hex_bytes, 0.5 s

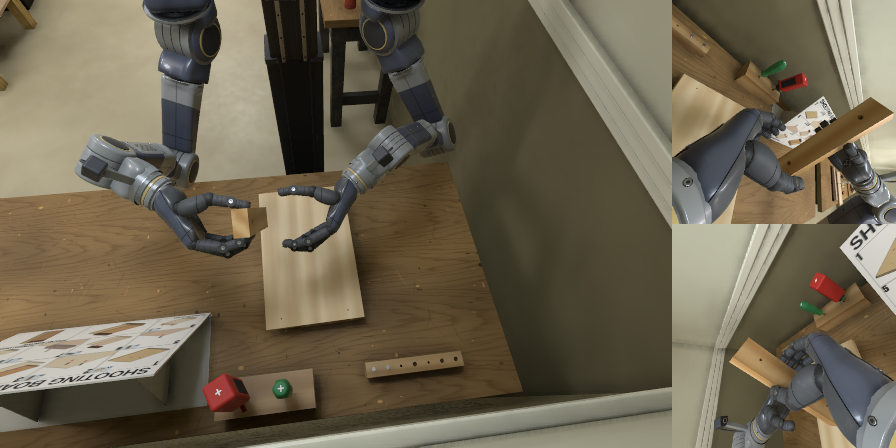R -135 491 257, 99 0 12, 10 48 -87, 33, tips 16 22 124, 22 71 125, 4 70 125, -12 70 122, -27 66 109. L -76 563 304, -99 0 -11, -10 -48 87, 79, tips 15 0 124, 21 -94 126, 4 -94 125, -12 -95 121, -28 -96 107. Base. Camera 819, 2 89 46, 100 -2 0

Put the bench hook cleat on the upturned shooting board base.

80D7FB806802807807CDB8008008008008008008008008008008008008008008008067F981D8008008002DF800800800800800800800800800800800800800800800800800800
